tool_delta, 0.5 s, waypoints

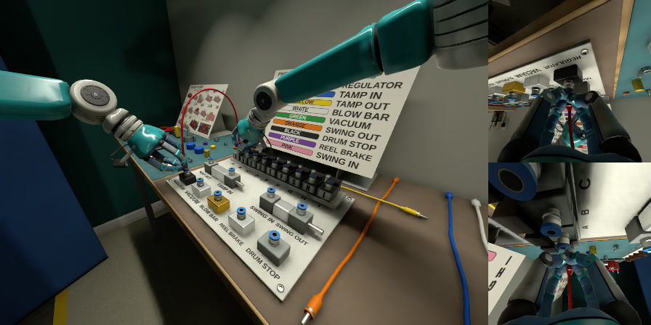R -11 180 522, -36 75 56, -88 -47 6, 5, tips 0 -6 122, 2 0 120, 0 12 121, -14 0 122. L -170 190 395, 63 75 22, -72 46 52, 1, tips 0 1 119, 6 0 122, 0 -14 121, -12 0 121. Base. Head 0 25. Camera 251, 0 42 91, 100 0 0

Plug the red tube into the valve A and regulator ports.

R502497502503503500495t500527476i468500464m500464467r537500467 L505503503499504499499t500478480i463500460m500537467r536500466 B500500500
